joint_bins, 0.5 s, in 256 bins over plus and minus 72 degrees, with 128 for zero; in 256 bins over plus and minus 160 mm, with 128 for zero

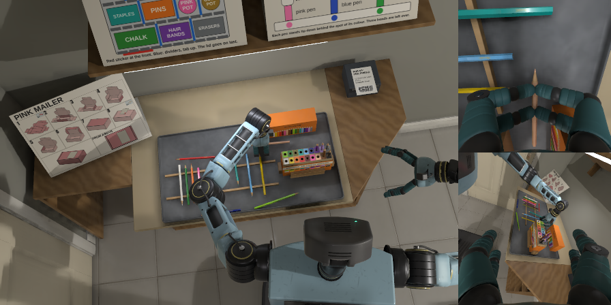R joints 9 61 21 130 -54 80 -156, 356 -181 318, 15 88 -45, 87 10 49, 112, tips 19 -66 131, 19 66 131, -19 66 131, -19 -66 131. L joints 63 34 -64 75 -114 93 41, 561 217 21, 2 0 -100, 99 12 2, 0, tips 19 7 108, 19 -7 108, -19 -7 108, -19 8 108. Torso joints 605. Base. Camera -169 115 1729, 38 12 -92, 6 -99 -10

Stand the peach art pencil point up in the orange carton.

128 128 128 128 128 128 128 255 128 128 128 128 128 128 128 128 128 128 128 128 128 145 136 145 141 127 102 0 128 126 126 128 130 126 128 129 127 128 127 127 128 128 128 128
